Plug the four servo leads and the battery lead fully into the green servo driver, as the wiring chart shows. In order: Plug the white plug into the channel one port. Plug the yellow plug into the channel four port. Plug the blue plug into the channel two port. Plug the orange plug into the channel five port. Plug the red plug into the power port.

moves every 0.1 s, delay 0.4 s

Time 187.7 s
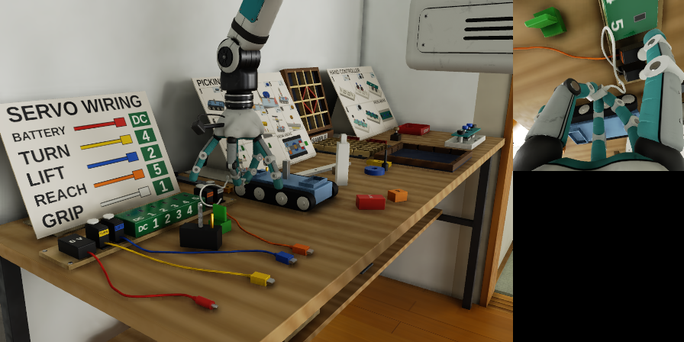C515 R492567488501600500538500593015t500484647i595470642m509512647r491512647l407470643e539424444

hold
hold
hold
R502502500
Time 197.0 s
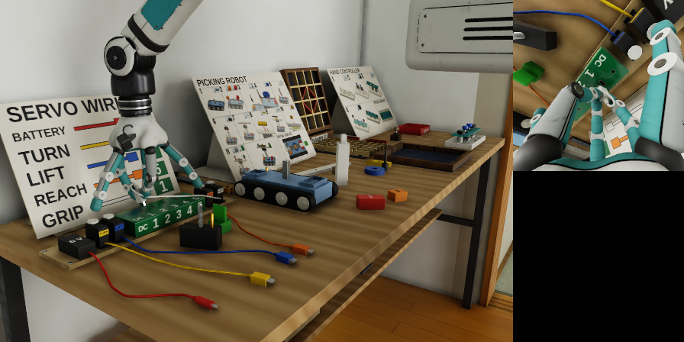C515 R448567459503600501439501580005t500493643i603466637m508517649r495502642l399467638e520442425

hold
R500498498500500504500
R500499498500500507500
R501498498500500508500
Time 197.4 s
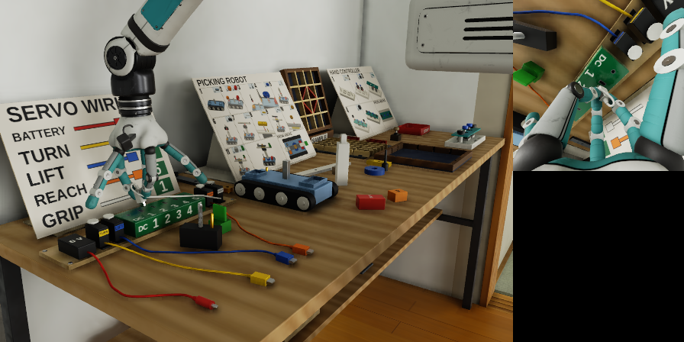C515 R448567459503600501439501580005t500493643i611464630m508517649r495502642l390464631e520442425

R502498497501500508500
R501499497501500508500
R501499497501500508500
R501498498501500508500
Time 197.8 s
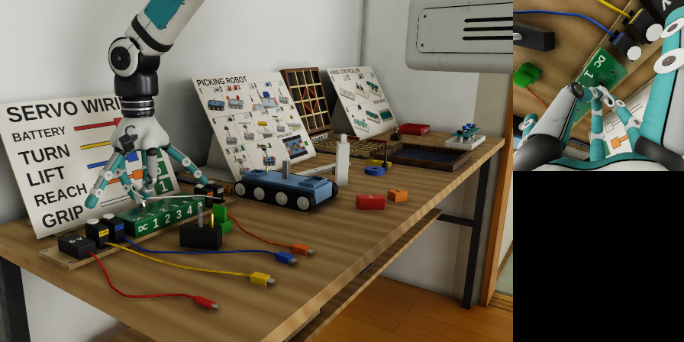C515 R448567459499600501439499579005t500493643i612464630m508517649r495502642l388464630e521439425

R501498498501500507500
R500500498500500505500
R500501498
R500502498
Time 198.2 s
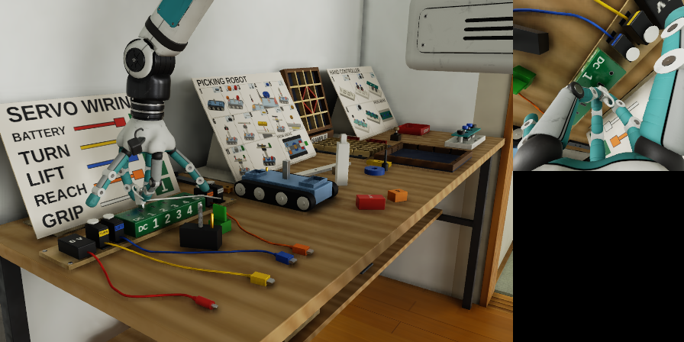C515 R449568458488599502440491579005t500493643i612464630m508517649r495502642l388464630e522434425

R499501498
R499502499
R500503499
hold
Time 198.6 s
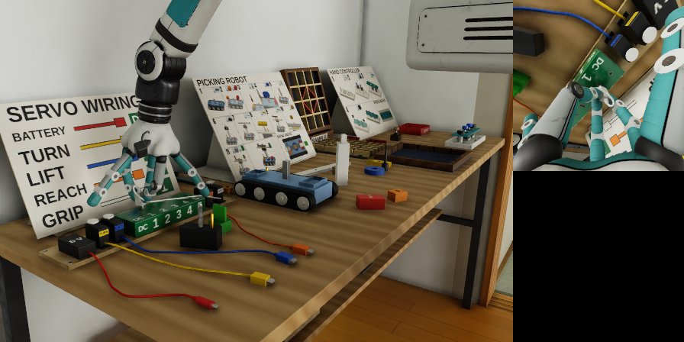C515 R449569458482598503440487579005t500493643i612464630m508517649r495502642l388464630e523432426

hold
hold
R501504497502500503500
R503507496504500506500
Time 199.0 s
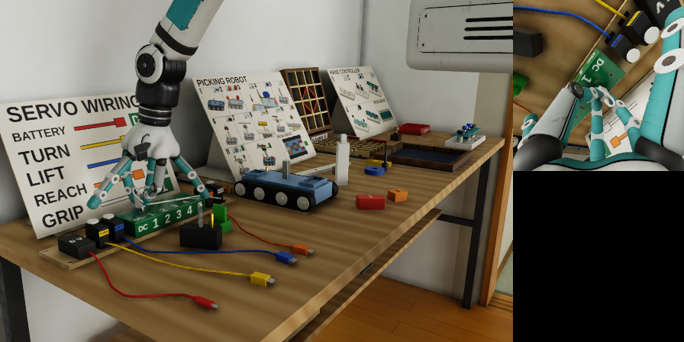C515 R449570458482598503440486579005t500494643i612464630m508518649r495502642l388464630e523433426

R504508495505500507500
R504508496504500507500
hold
R502506497501499501500
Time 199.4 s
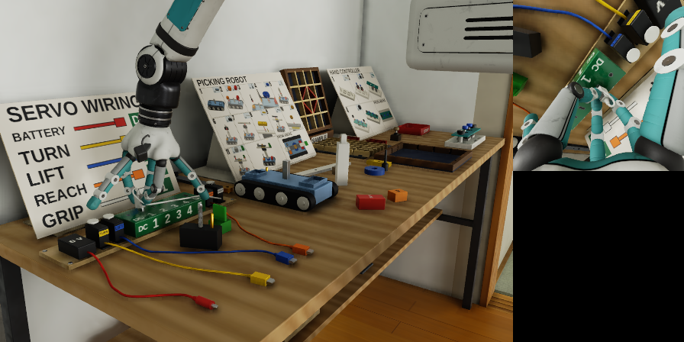C515 R448570458480598504441485579005t500494642i612464630m508518649r495502642l388464630e523433426

hold
hold
R503506497501500502500
R504507497503500505500
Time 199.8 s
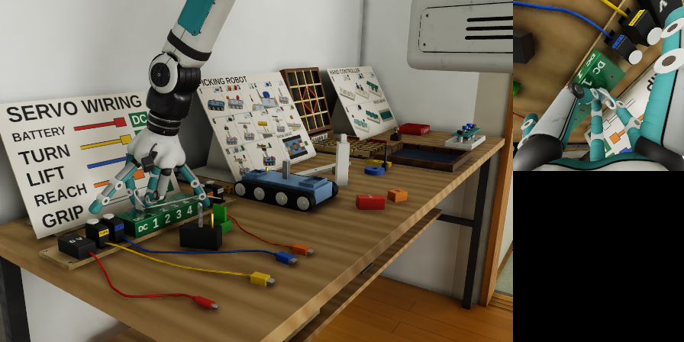C515 R449571458472595510443475578005t500496641i612464630m507519649r494503642l388464630e523431425

R504507497504500506500
R504505497503500505500
R503505497502499503500
hold
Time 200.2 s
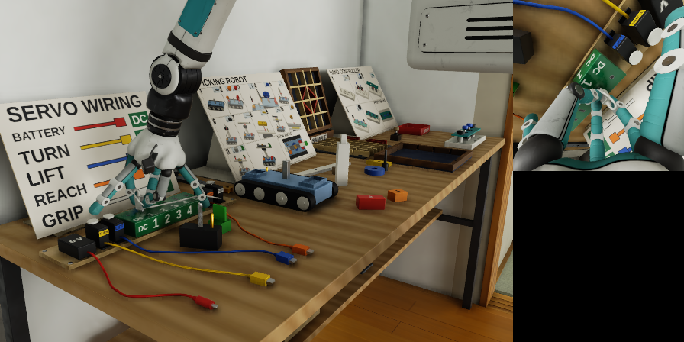C515 R449572458470595512443472577005t500497640i612464630m507520649r494503643l388464630e523431424

hold
R503504498498500499500
R503505499496500498500
R502506499495500498500
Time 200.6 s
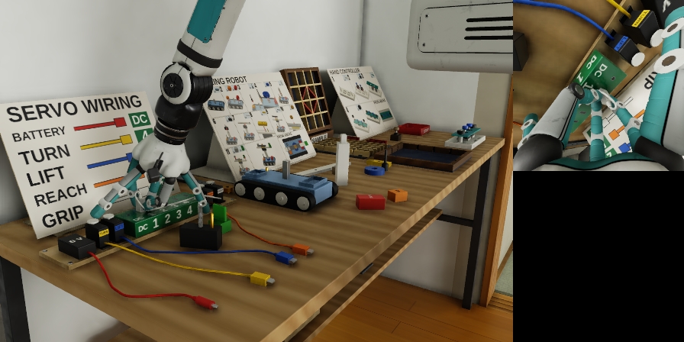C515 R449573457463591517445464576005t500497640i612464630m507520649r494503643l388464630e523430424

R502506499495499498500
R502506498497499498500
hold
Rr511494493
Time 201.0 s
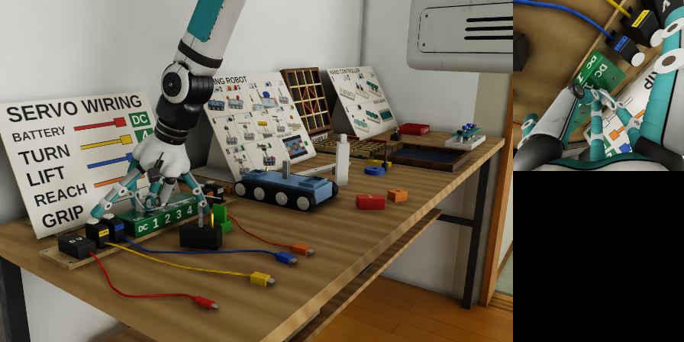C515 R449573457463592516446465576005t500497640i612464630m507521649r494503643l388464630e523430424

hold
hold
R501502498m491479488
R499499499
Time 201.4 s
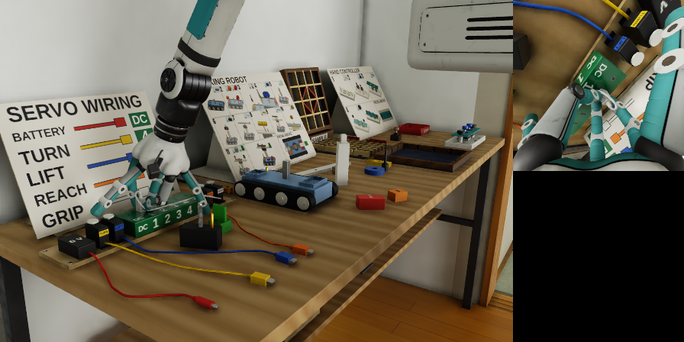C515 R449573457465593512445469578005t500498640i612464630m507521649r494503643l388464630e523431425

hold
hold
Rt500500498m501499499r497505501
Rt500490500m504505500r496505501
Rm504505500
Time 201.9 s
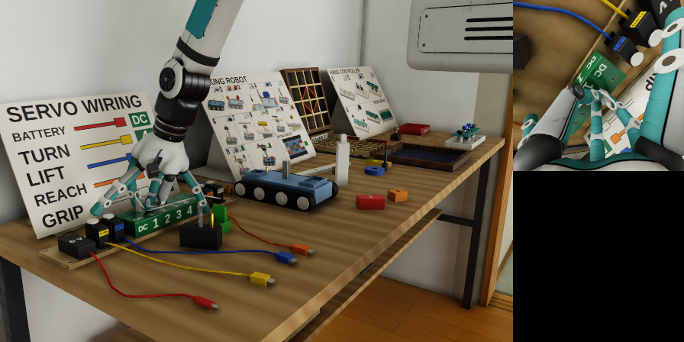C515 R449573457466593511445470578005t500497640i612464630m507521649r493503643l388464630e523431425

Rt500490500m504505500r496505501
Rt500490502r496505500
Rt500495503m501501500r496505500
Rt500497505r496506500
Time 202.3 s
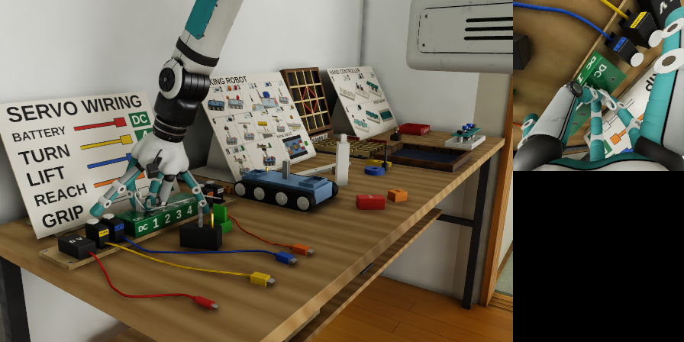C515 R449573457466593511444470578009t500496639i612464630m507522649r492505643l388464630e523431425

Rt500494507m503498499r497508502
Rt500491508m505498499r499507503
Rt500490508m506499499
Rt500490507m504500499r501502502
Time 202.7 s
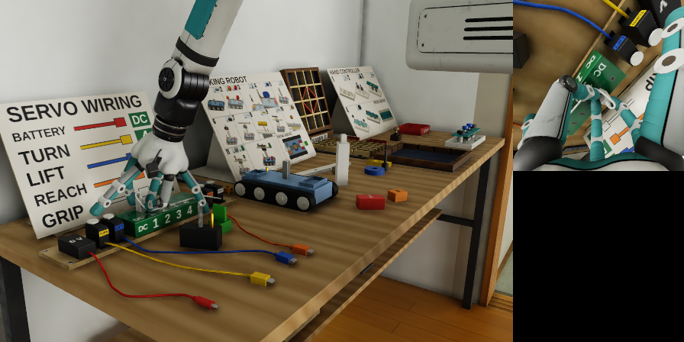C515 R449573458466593511444470578021t500490637i612464630m511527649r487511643l388464630e523431425

hold
R501499497t500485507m501500499
R502493498t500477509
R502485498t500472510
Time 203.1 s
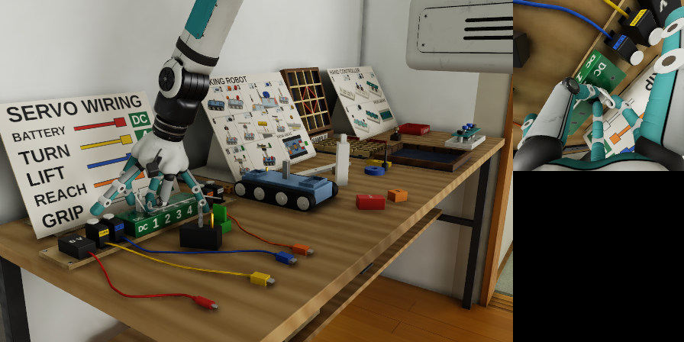C515 R449573458466593511444470578026t500489641i612464630m516525648r486518646l388464630e523431425

R502479497499499497500t500481507
R503477496498498494500t500496502
R502475495497497491500t500503499
R501476496496497490500t500504498
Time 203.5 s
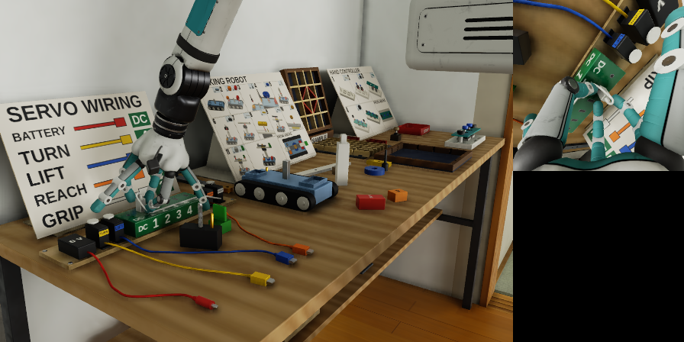C515 R449571458466593511444470577032t500482646i612464630m517525647r486518646l388464630e524429425

R500483497497499493500
R499490496
hold
hold
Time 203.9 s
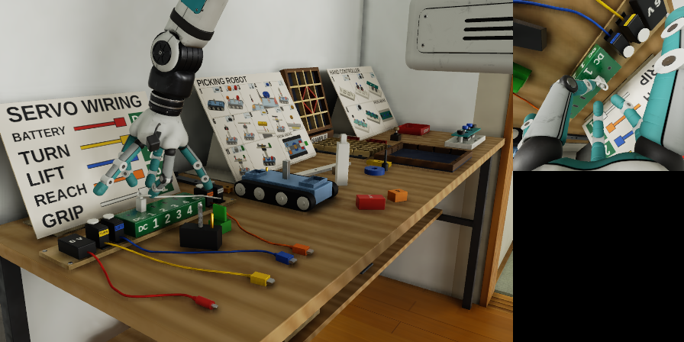C515 R451562458475597508438478575033t500480647i612464630m517525647r486518646l388464630e526424424

hold
R496495500
R494496503
R494496505
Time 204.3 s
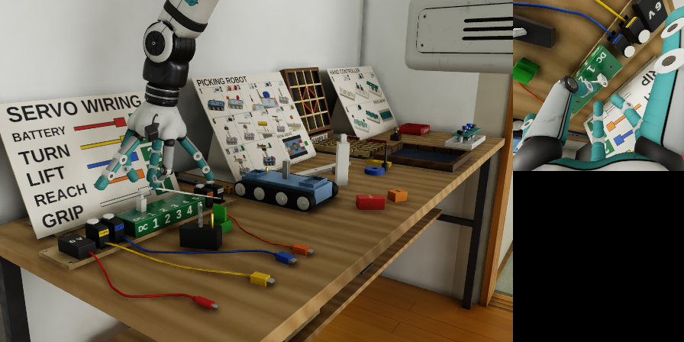C515 R452560458479598506436482575031t500482645i612464630m517525647r486518646l388464630e526423424

R495497505t500498501
R495497507
R495498507
R498499506
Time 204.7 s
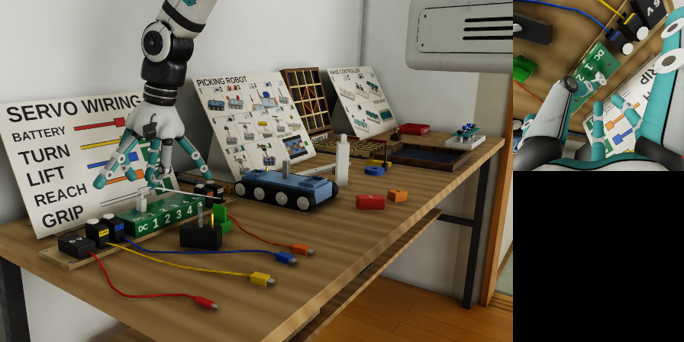C515 R450560459479598506436482575032t500481646i612464630m517525647r486518646l388464630e526424424

hold
hold
hold
hold
